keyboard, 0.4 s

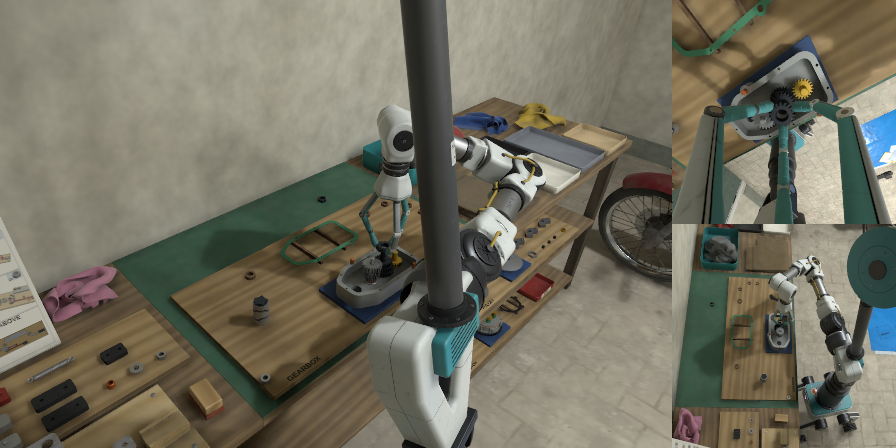R 145 746 1013, -2 100 -2, 95 1 -31, 32, tips 0 -24 199, 18 10 199, -21 11 199. Base. Camera 872, 2 56 83, 100 -3 0

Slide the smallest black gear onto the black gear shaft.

> a2 f3 w1 i1 e1 x15 middle 0 -1 0
